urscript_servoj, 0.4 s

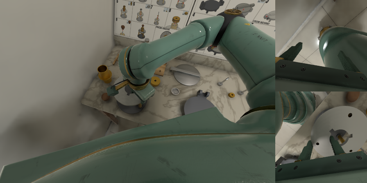R joints 85 24 -91 133 115 -115 32, 293 -63 953, 2 -1 -100, 90 43 1, 52. L joints -14 14 -27 63 15 -45 39, 118 235 468, 0 0 -100, 0 -100 0, 110. Torso joints 336. Base. Head -15 64. Camera 127 -16 1351, 42 -11 -90, -26 -97 0
servoj([1.4829, 0.4207, -1.5942, 2.3211, 2.0066, -2.0095, 0.5518]) # right
rq_move(135) # right
servoj([-0.2410, 0.2460, -0.4747, 1.1011, 0.2685, -0.7791, 0.6804]) # left
rq_move(0) # left
set_torso([0.336])
set_base([0.000, 0.000, 0.0000])
set_head([-0.2607, 1.1156])

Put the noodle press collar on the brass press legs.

servoj([1.4841, 0.4185, -1.5973, 2.3299, 1.9997, -2.0088, 0.5631]) # right
rq_move(157) # right
set_base([0.000, 0.000, 0.0003])
set_head([-0.2607, 1.1142])
